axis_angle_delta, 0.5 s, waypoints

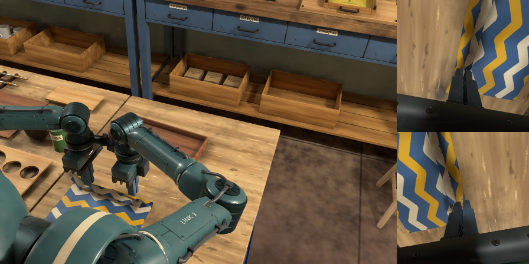R 466 -50 41, 0 0 -100, 100 0 0, 3. L 456 78 40, 0 -1 -100, -100 -1 0, 3. Base. Camera -148 -415 816, 74 23 -63, 33 -94 4

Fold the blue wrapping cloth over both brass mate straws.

right position: 0.0 -0.1 -0.6; gripper: 0.6
left position: -0.1 0.1 -0.7; rotation: 0.01 -0.99 0.15 0.1; gripper: 0.6
base: 0.0 0.0 0.0
